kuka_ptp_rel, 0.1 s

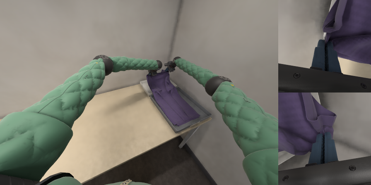R joints 80 17 -83 35 92 -46 -108, 1203 -179 207, 54 32 -78, 67 40 63, 3. L joints 90 8 -109 58 59 -70 2, 1089 15 208, 55 31 -78, -67 -39 -63, 3. Torso joints 778. Base. Camera 155 9 745, 74 10 -66, 13 -99 0

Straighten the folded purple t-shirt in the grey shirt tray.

R: PTP_REL {A1 0.18, A2 1.08, A3 -0.34, A4 2.04, A5 -0.56, A6 -0.02, A7 1.38}
R: GRIP(5.2)
L: PTP_REL {A1 0.28, A2 0.19, A3 0.09, A4 0.81, A5 -0.03, A6 -0.47, A7 0.37}
L: GRIP(0.9)
